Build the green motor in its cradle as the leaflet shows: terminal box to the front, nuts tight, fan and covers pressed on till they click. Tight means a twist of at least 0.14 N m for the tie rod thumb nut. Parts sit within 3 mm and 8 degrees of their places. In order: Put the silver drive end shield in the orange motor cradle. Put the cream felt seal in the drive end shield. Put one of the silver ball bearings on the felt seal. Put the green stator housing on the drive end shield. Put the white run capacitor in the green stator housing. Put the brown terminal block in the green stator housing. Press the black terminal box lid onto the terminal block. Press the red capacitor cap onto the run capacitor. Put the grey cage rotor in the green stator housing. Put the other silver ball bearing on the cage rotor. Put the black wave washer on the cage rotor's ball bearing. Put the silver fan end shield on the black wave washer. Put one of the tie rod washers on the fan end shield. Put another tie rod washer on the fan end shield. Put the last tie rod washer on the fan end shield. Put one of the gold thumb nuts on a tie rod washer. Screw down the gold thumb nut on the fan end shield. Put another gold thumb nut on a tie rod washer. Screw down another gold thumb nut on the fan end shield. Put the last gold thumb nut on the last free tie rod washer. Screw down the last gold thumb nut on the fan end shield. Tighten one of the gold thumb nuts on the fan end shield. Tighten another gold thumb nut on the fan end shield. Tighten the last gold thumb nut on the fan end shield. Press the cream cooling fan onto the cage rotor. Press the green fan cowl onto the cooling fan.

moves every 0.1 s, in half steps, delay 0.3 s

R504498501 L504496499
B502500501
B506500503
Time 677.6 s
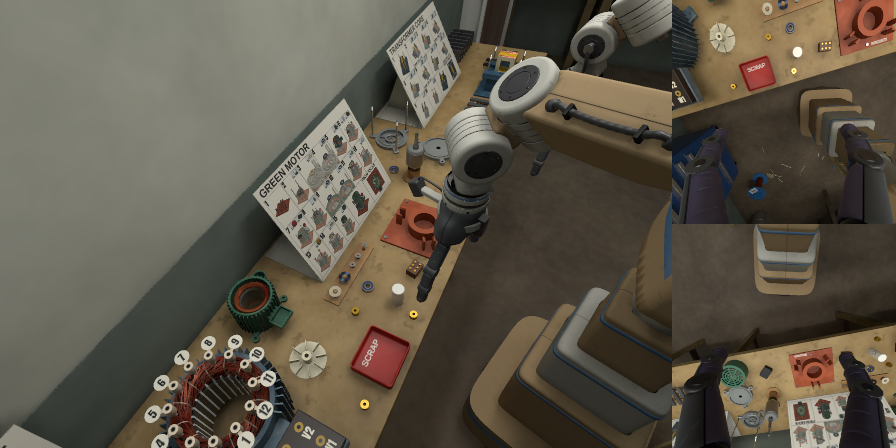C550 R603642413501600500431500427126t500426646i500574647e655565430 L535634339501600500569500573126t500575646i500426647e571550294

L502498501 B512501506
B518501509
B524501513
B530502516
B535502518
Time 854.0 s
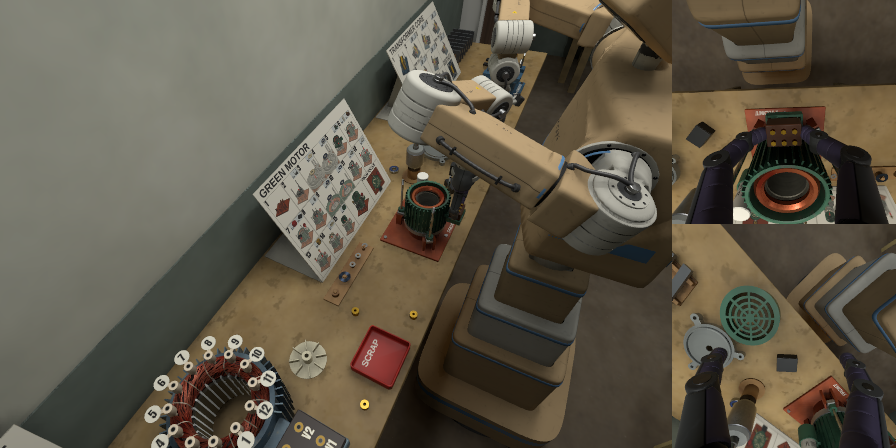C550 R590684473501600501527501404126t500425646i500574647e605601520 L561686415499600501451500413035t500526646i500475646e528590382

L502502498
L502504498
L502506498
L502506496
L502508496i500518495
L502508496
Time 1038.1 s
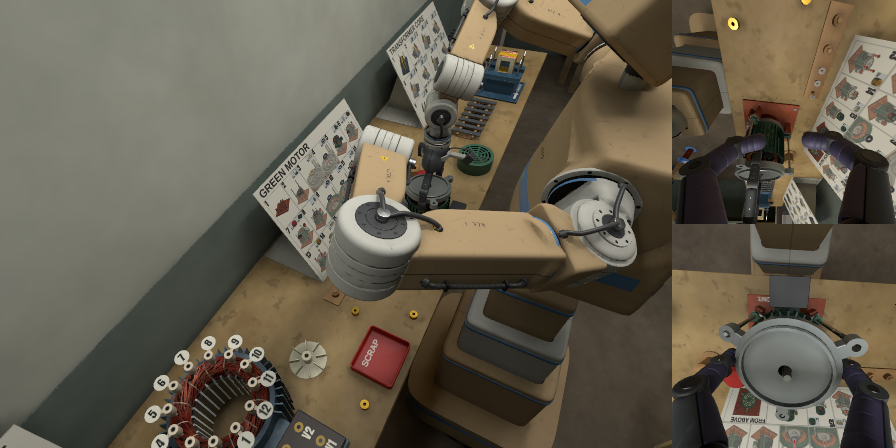C550 R545678425501600500453500412103t500440646i500560646e573584465 L514667389511594533405500533036t500527630i500474630e504587314

hold
hold
hold
hold
hold
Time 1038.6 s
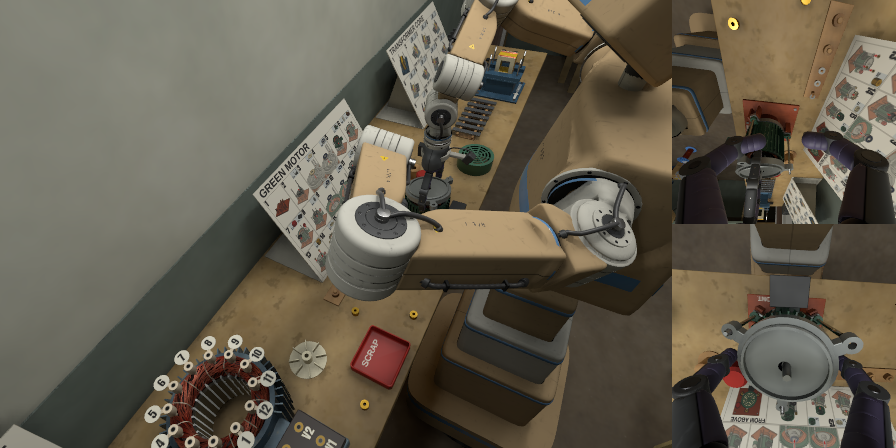C550 R545678425501600500453500412108t500438646i500563646e573584465 L514667389511594533405500533036t500527630i500474630e504587314

hold
Rt500497501i500502501
hold
Rt500498500
hold
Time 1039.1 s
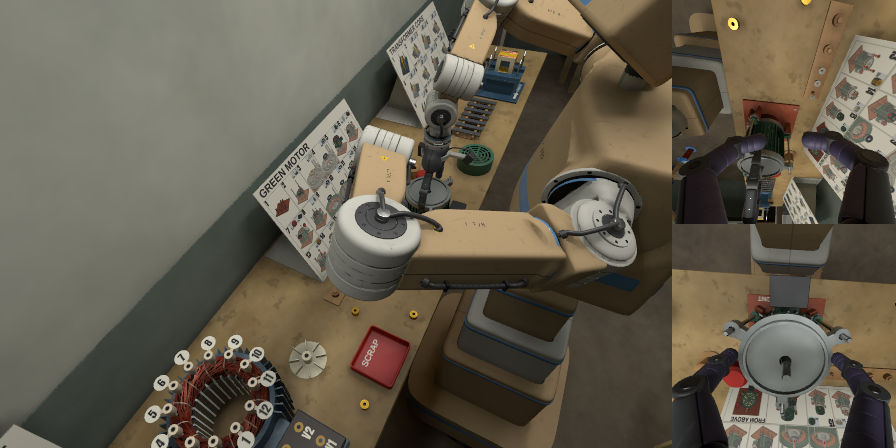C550 R545678425501600500453500412108t500438646i500563646e573584465 L514667389511594533405500533036t500527630i500474630e504587314

hold
Ri500499500
hold
hold
Rt500490500i500509500
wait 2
Ri500502500
hold
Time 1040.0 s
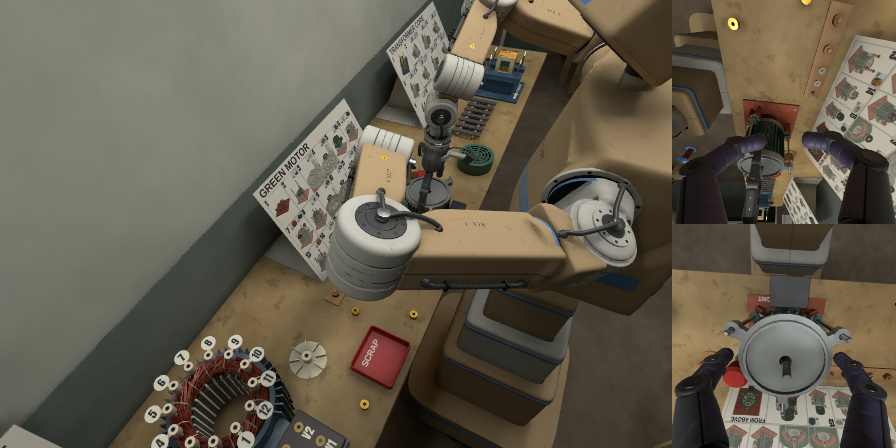C550 R545678425501600500453500412126t500427646i500572647e573584465 L514667389511594533405500533036t500527630i500474630e504587314

hold
R504490500
R504478502
R504460502
R504446502
R506446506500494502500
R508458514500486504500
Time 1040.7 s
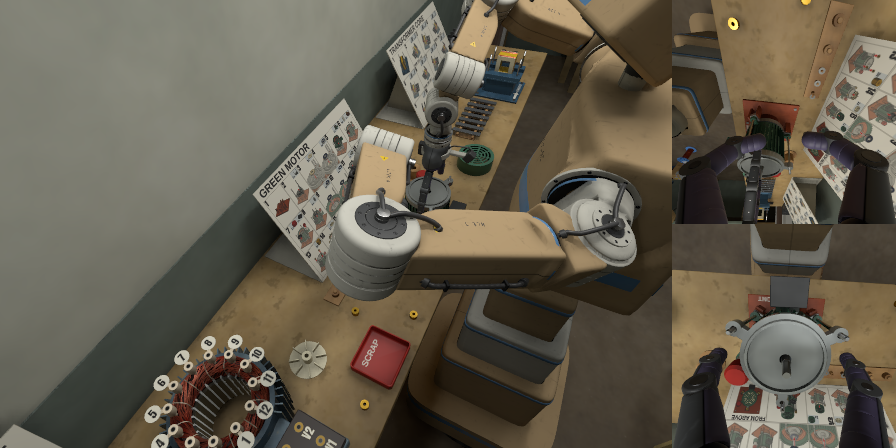C550 R545676425501600500453500412126t500425646i500574647e573583465 L514667389511594533405500533036t500527630i500474630e504587314

R508474514500484504500
R506488508e508486504
hold
hold
hold
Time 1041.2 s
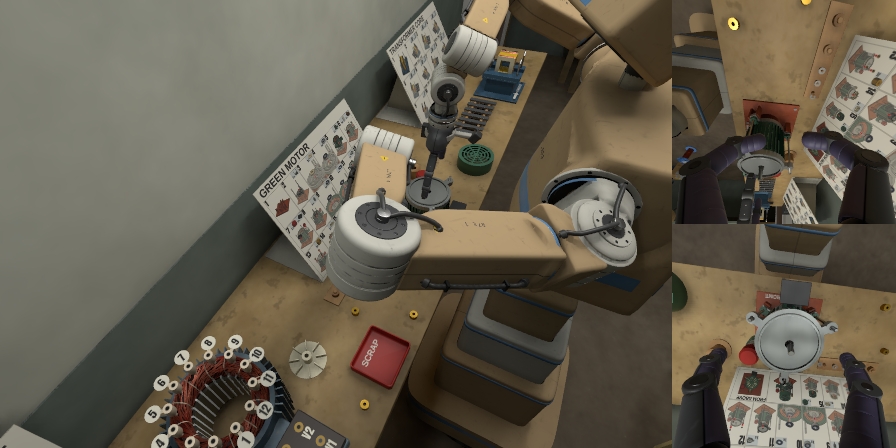C550 R546665427498600500459499409126t500425646i500574647e577576468 L514667389511594533405500533036t500527630i500474630e504587314

R508496514500488506500 L498504502498502502500t500495500i500505500
R512494526500474510500 L492514504496502502500
R516492532500468512500 L486524506492504504500t500496500
R516492532502468512500 L480530508490506504500t500498500i500505500
R516492532502468512500 L478532508490506506500t500498500
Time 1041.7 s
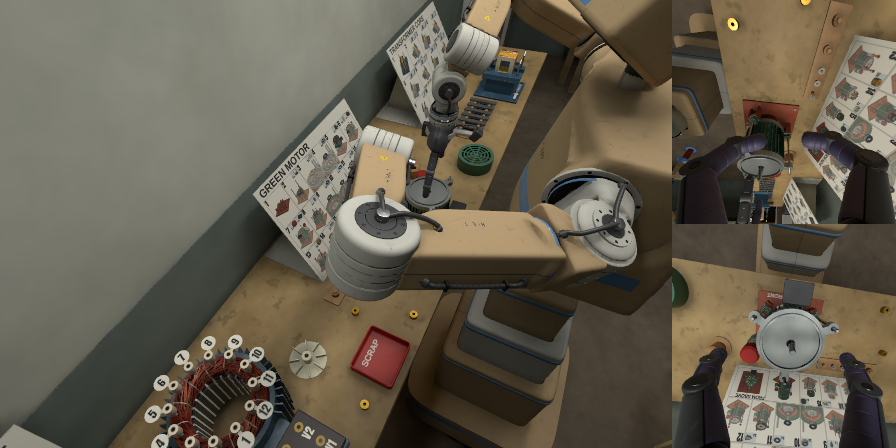C550 R546665429496600500466499406126t500425646i500574647e579574471 L514668389511594532406499533032t500524630i500476630e503588316

R514494530502468512500 L478534506490504506500t500502500i500501500
R514494530502468512500 L478534506490506506500t500499499i500503499
R514494532502468510500 L480532506488506506500t500498500i500501500
R516494532500468510500 L480532506488506506500t500498499i500503499
R516496532500470510500 L478534508490504506500t500498501i500500501
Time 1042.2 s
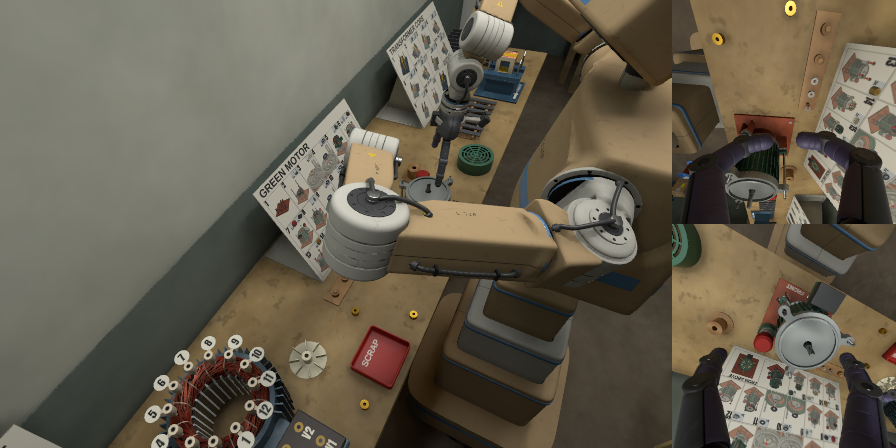C550 R549663437485599498495498400126t500425646i500574647e585572481 L508677391509597524407499538024t500522630i500481630e502591325

R516498532500470512500 L478536506490504506500t500499500i500502500e501510542
R516500528500468512500e535504544 L480532504490506506500t500501501i500499501
R518504528498468512500 L480532504490506506500t500499500
R518508528494470512500 L480534506490506506500t500499500
R520512526492470510500 L480536506490506506500t500499500
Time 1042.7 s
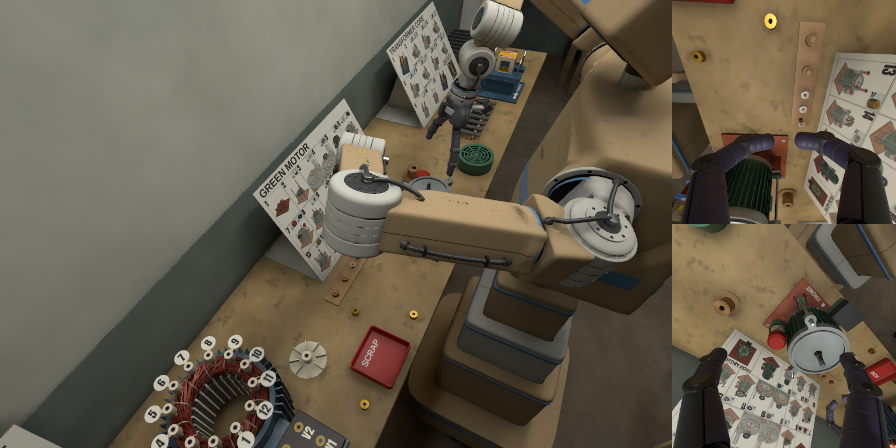C550 R552663445477597493523499403126t500425646i500574647e594572493 L501687392505599513409499542019t500519630i500483630e502593335

R522514524492470510500 L480534506490506506500
R522514524492470512500 L480536504490504506500
R520514524490470512500 L484536504492504504500
R520514524490468512500 L488538504
R520514524492468512500 L492540502498502502500
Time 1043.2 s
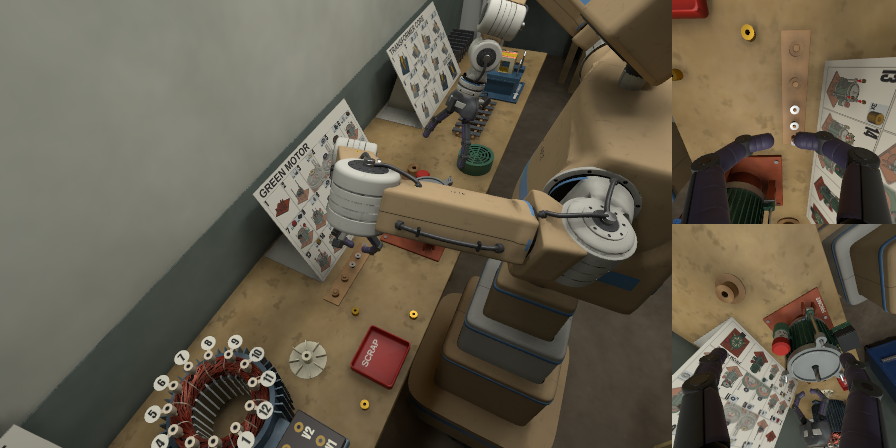C550 R556666451471594482547498412126t500425646i500574647e603578505 L496695394502600505412499547020t500518630i500482631e502597344

R518514524492470510500 L496536502
R516512522492470510500 L496530500
R516512520492472510500 L498524498
R514510518494476510500 L500516500
R510506512496482508500
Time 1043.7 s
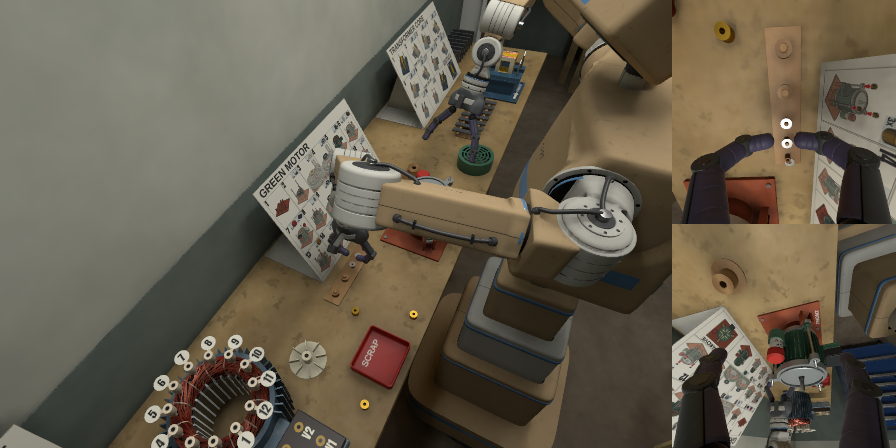C550 R561670457468588465571498430126t500425646i500574647e622592519 L492707395500600500413500549020t500518630i500482631e503606351

R508504508496486504500 L500500498
hold
L500498496
hold
hold
